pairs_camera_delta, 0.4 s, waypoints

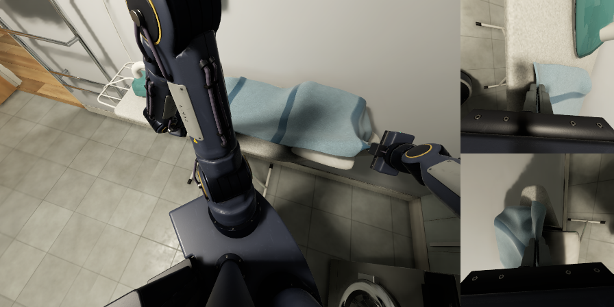R 452 -20 596, 20 -19 96, -21 95 24, 5. L -151 -127 726, 17 -13 98, 24 -96 -17, 3. Camera 1533, 0 -44 -90

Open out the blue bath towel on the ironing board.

R: position x=-2 y=+10 z=+3 rotation rx=+1.5 ry=-0.6 rz=+0.7 grip=-5 | L: position x=-2 y=+12 z=+5 rotation rx=-0.1 ry=-0.1 rz=+0.1 grip=+2
